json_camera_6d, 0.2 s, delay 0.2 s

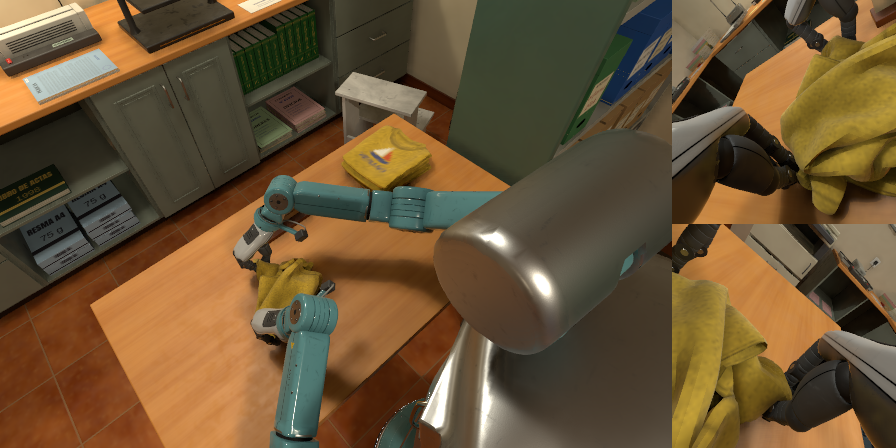R -191 106 996, 6 60 80, -88 40 -24, 2, tips 15 31 125, 21 48 125, 6 48 126. L -127 244 884, 5 60 79, 96 18 -20, 0, tips 13 -45 124, 22 -52 126, 3 -45 124. Base. Camera 880, -5 -60 -80
{"right": {"position": [-0.191, 0.106, 0.996], "rotation": [0.468, 0.692, -0.550, -0.882, 0.404, -0.242], "gripper": 0.002, "thumb": [0.015, 0.031, 0.125], "index": [0.021, 0.048, 0.125], "middle": [0.006, 0.048, 0.126]}, "left": {"position": [-0.127, 0.244, 0.884], "rotation": [0.259, -0.777, 0.574, 0.964, 0.176, -0.197], "gripper": 0.000, "thumb": [0.013, -0.045, 0.124], "index": [0.022, -0.052, 0.126], "middle": [0.003, -0.045, 0.124]}, "base": [0.000, 0.000, 0.000]}

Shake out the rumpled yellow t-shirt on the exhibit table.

{"right": {"position": [-0.185, 0.081, 0.957], "rotation": [0.379, 0.723, -0.577, -0.925, 0.308, -0.222], "gripper": 0.000, "thumb": [0.019, 0.066, 0.111], "index": [0.019, 0.028, 0.115], "middle": [0.005, 0.036, 0.119]}, "left": {"position": [-0.132, 0.224, 0.847], "rotation": [0.410, -0.741, 0.532, 0.912, 0.321, -0.256], "gripper": 0.000, "thumb": [0.019, -0.072, 0.109], "index": [0.019, -0.029, 0.115], "middle": [0.005, -0.037, 0.119]}, "base": [0.000, 0.000, 0.000]}
